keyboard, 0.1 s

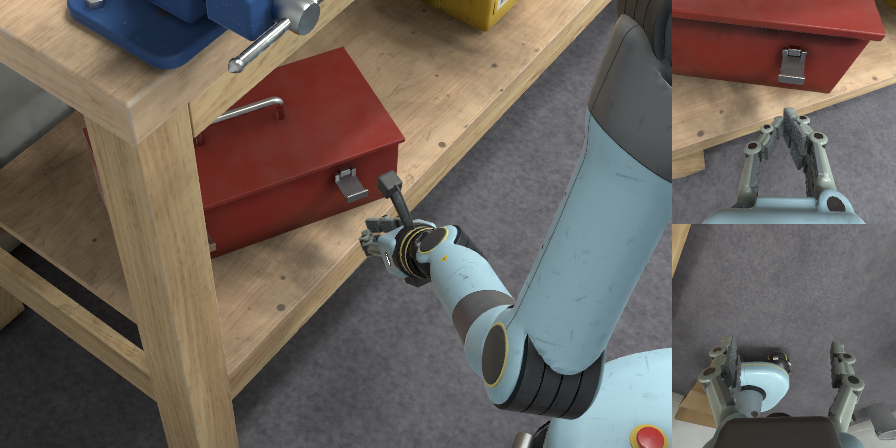R 688 958 1237, 1 100 -9, 99 0 12, 104. L 48 1212 937, -38 64 66, 86 -1 50, 0. Camera 1276, 0 78 62, 100 0 0

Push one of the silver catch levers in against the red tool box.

L> a6 f4 w11
